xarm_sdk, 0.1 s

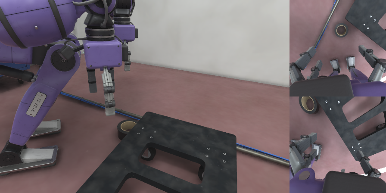R 300 -285 326, 0 0 -100, 0 -100 0, 128. L 413 -13 338, 0 0 -100, 0 -100 0, 128. Camera 253 -706 555, 31 83 -45, 94 -34 3
right.set_servo_cartesian([299.8, -285.1, 326.3, 180.0, 0.0, 0.0])
right.set_gripper_position(849)
left.set_servo_cartesian([412.7, -12.6, 337.7, 179.9, 0.3, 0.0])
left.set_gripper_position(850)

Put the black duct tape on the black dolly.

right.set_servo_cartesian([299.8, -285.1, 312.1, 180.0, 0.0, 0.0])
left.set_servo_cartesian([413.0, -12.4, 323.2, 180.0, 0.0, 0.0])
